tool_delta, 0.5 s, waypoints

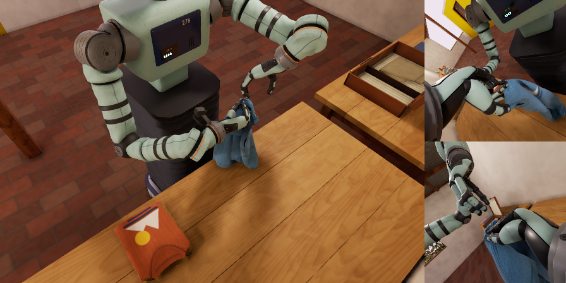R 88 585 606, 23 4 97, 97 0 -23, 0, tips 13 33 105, 18 42 105, 4 40 106. L 130 528 598, 0 100 0, 99 0 11, 50, tips 13 -8 104, 18 -71 105, 4 -71 105. Base. Camera 1713, 0 78 62, 100 0 0

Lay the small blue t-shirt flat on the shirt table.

R500500500t504534481i497477487m501487492 L507518453500500500500t500500500i499500500m500499500 B500500500
